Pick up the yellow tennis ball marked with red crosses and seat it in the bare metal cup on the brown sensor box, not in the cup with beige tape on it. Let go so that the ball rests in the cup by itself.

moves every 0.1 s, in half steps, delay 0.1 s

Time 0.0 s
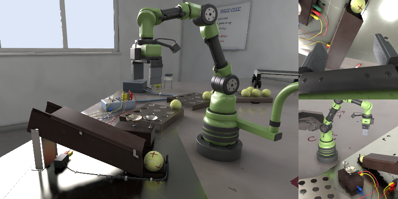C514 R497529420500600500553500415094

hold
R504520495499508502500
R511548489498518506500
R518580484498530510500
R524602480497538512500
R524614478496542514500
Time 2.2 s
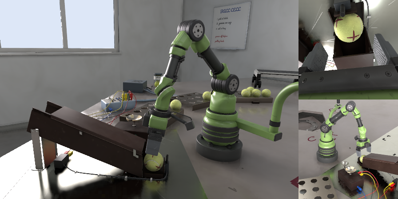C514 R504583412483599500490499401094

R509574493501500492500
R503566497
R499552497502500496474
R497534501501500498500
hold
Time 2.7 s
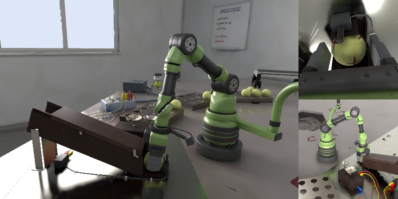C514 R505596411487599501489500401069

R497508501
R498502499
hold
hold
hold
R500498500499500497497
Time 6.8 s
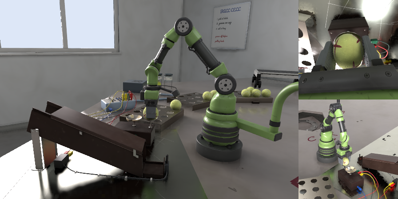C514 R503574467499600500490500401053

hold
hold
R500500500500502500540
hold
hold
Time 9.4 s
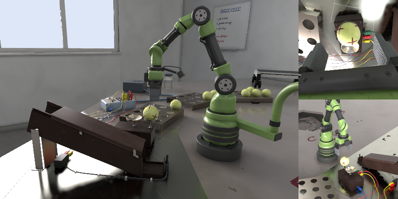C514 R507554467499600500489500401093

done
